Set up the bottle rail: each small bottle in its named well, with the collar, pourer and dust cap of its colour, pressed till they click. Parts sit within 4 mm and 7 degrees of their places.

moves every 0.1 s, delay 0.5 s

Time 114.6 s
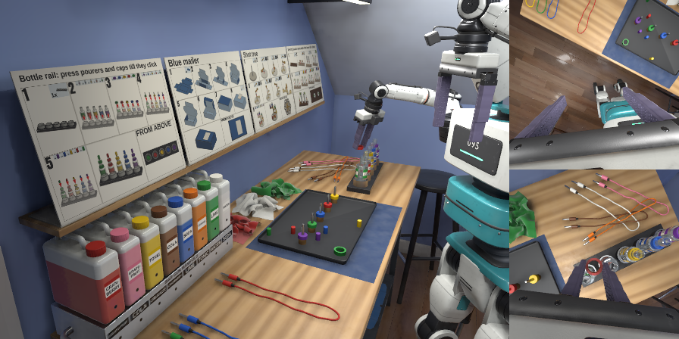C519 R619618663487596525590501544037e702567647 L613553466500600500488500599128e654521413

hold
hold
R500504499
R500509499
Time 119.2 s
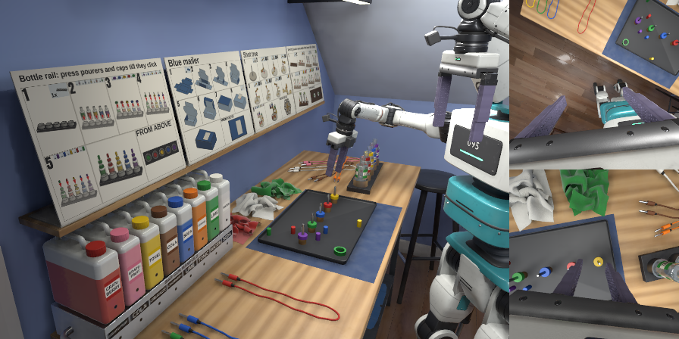C519 R574632603487598513571500571052e632583644 L613553466500600500488500599128e654521414

R496510445498492499500e472499468
R497511444498493499500e473496465
R498510444498493499500e475502462
R498511445499492499500e478506460
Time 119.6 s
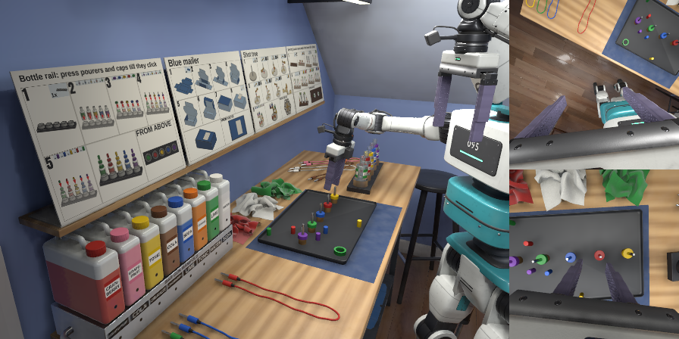C519 R569637576488599510561499579052e616588632 L613553466500600500488500599128e654521414

R498511447499492499500
R497511447498493499500
R496513447498493499500
R496519452499493499500
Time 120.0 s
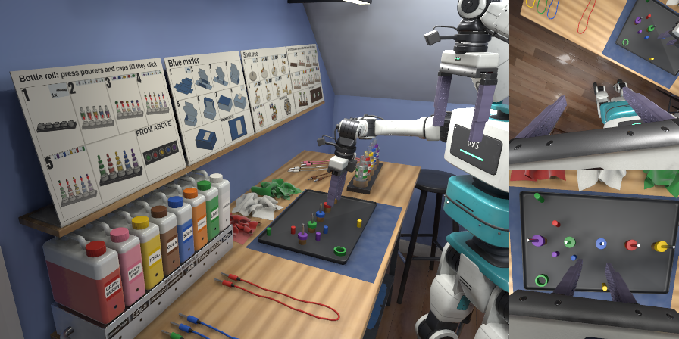C519 R568642551489599507551499586052e603589615 L613553466500600500488500599128e654521413

R497524460499494499500
R498522476
R499517490499498501500
R500510498499499501500
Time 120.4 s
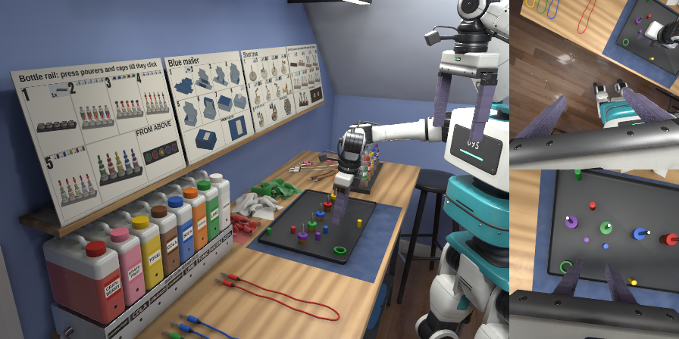C519 R567647528491599505541499591052e596591595 L613553466500600500488500599128e654521413

R500504500
hold
R500500500
hold
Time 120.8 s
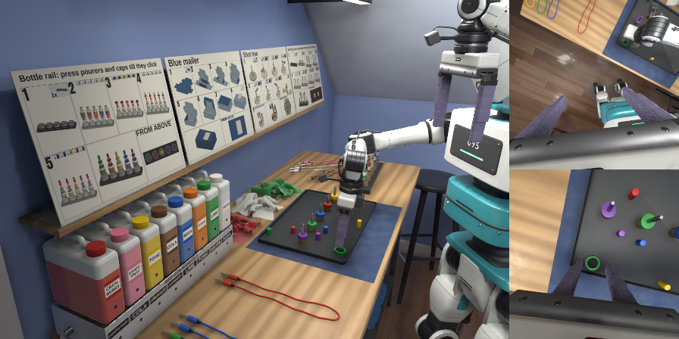C519 R566655516492600504536499593052e595596584 L613553466500600500488500599128e654521413

hold
R500505501
R501510501
R501512501e501503502
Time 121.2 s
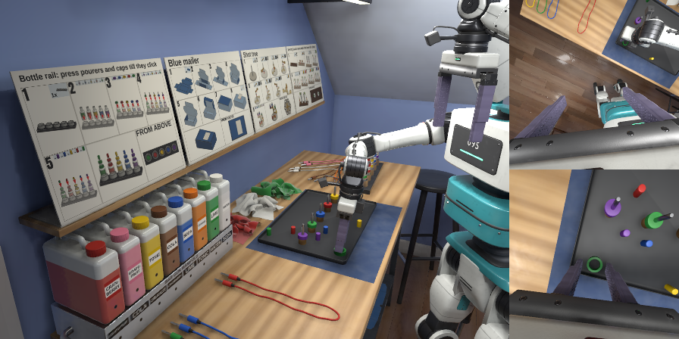C519 R566657516491600503536500593052e595596585 L613553466500600500488500599128e654521413

R500511501e500500502
R499506501e500500501
Re501503500
R500501500
R500501500500500500475
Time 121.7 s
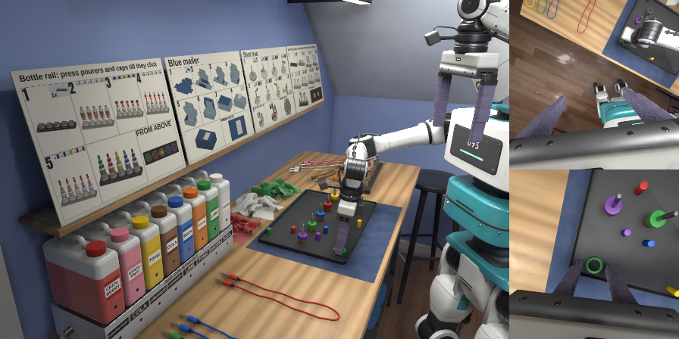C519 R566661516491600503535500593052e596598585 L613553466500600500488500599128e654521413

R500500500
hold
hold
hold
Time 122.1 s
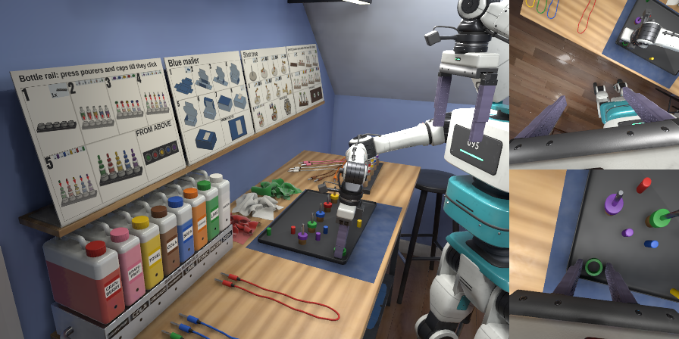C519 R566663516491600503535500593052e596598585 L613553466500600500488500599128e654521413

hold
R500498500
R500491501
R500484501
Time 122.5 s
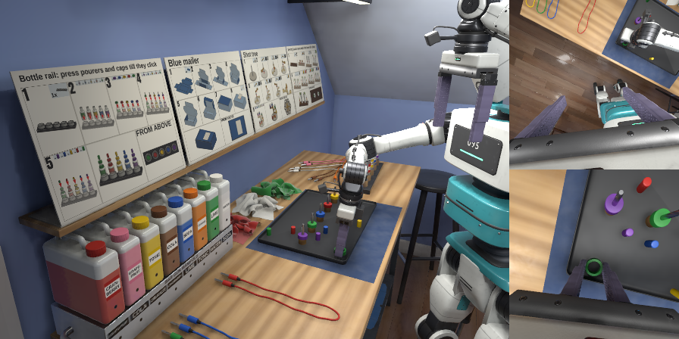C519 R566663516491600503535500593037e596598585 L613553466500600500488500599128e654521413

R500482501
R500484500
R499490500
hold
R500500500
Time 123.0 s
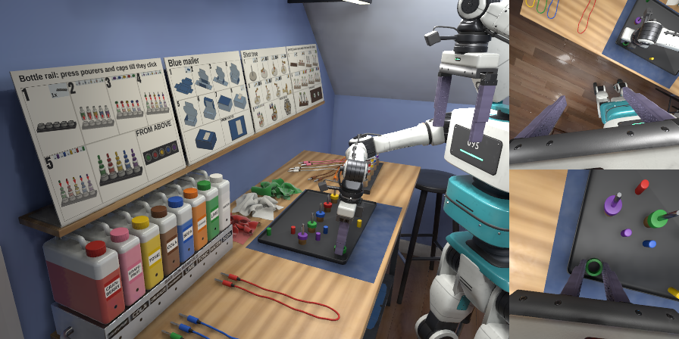C519 R566659516491600503535500594037e595597586 L613553466500600500488500599128e654521413

hold
hold
R501498508
R502495519
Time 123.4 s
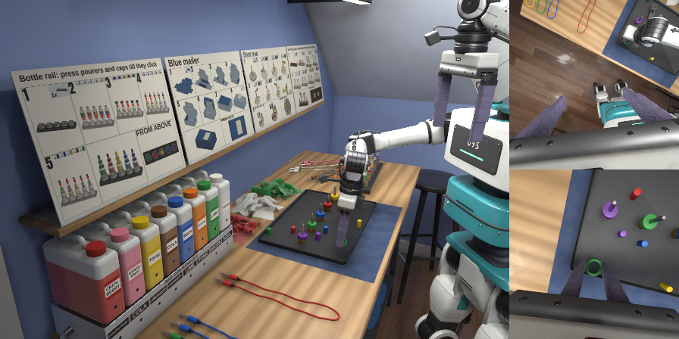C519 R566654516491600503536500593037e595595586 L613553466500600500488500599128e654521413

R504492532e505495532
R506490542500501499500e508493540
R507488549
R508487552
R509486553501501499500
R509486552
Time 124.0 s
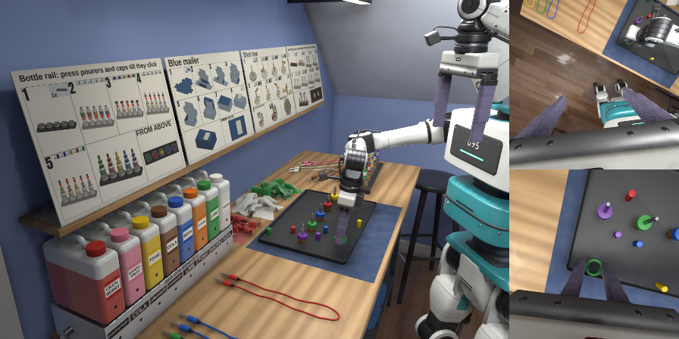C519 R567652525491600503535501594037e596594594 L613553466500600500488500599128e654521413

R510486552501501500500
R510486551
R510486550500501499500e531488536
R511486549e534485535
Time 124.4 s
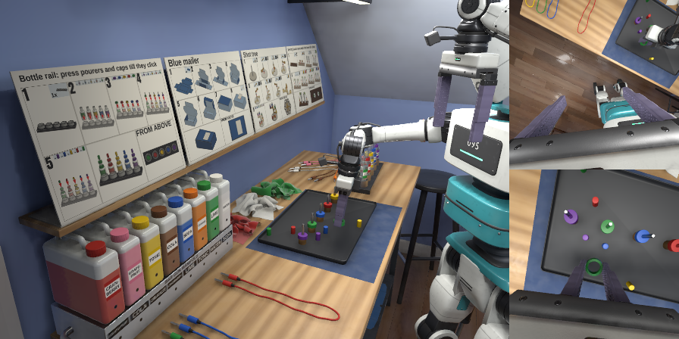C519 R570647544491600502536501593037e603591614 L613553466500600500488500599128e654521413

R512486550500501499500
R512485551501501499500
R513485551501501500500
R514486550501501500500
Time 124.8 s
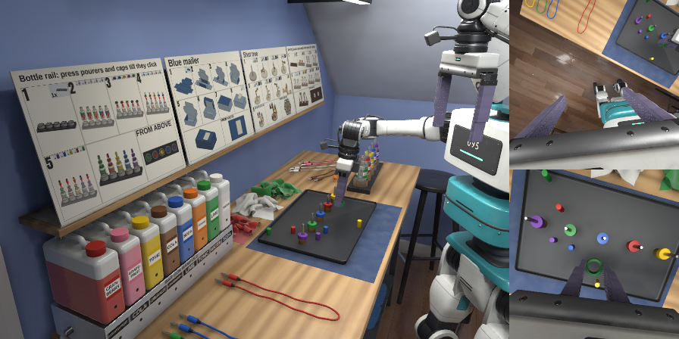C519 R575640570491600503538501593037e617587633 L613553466500600500488500599128e654521413

R515487549
R516487548500501499500
R519488547
R522488546501501500500
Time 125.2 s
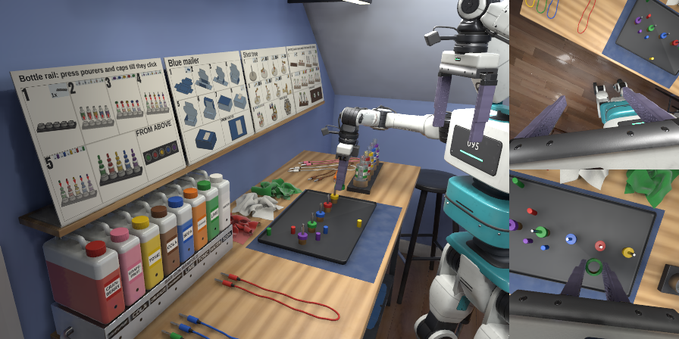C519 R580633593491600503539501592037e634581646 L613553466500600500488500599128e654521414

R526487544501502500500
R530486541
R534485539
R537485538
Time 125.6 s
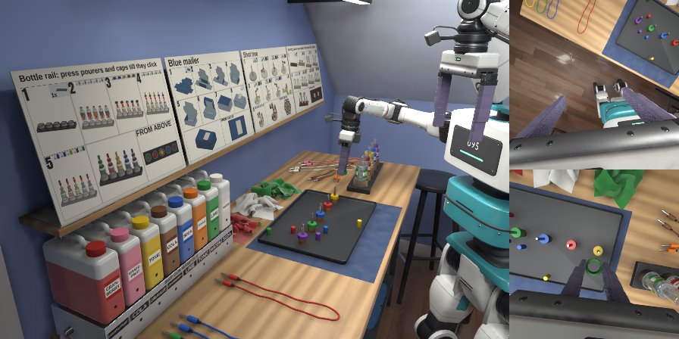C519 R587627614492600503540501592037e654577653 L613553466500600500488500599128e654521414

R536489536500501499500e543497494
R532495533
R522503523
R512508513
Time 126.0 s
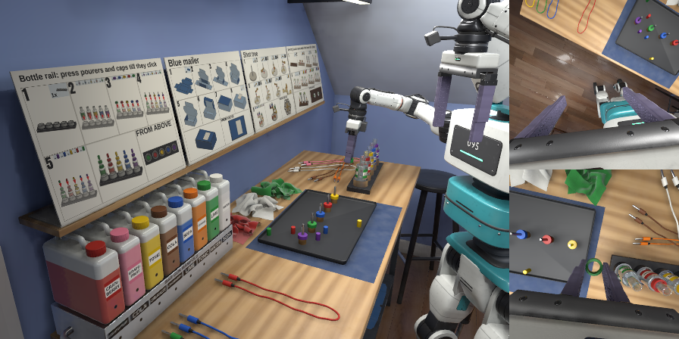C519 R599622631491600503541501591037e675572654 L613553466500600500488500599128e654521414

R504507506501501500500
R501503503
hold
R500500500
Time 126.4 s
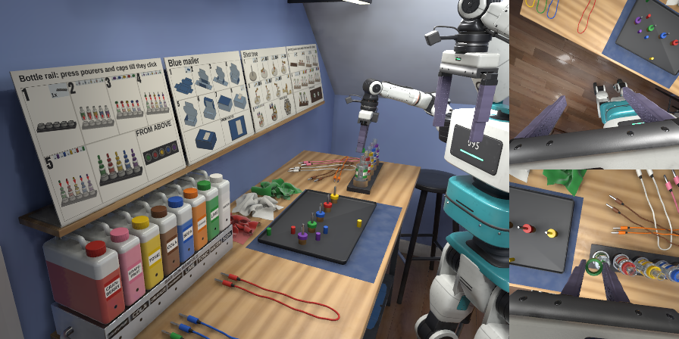C519 R613618646492600503542501591037e692570651 L613553466500600500488500599128e654521413

hold
hold
R500505499
R500510499
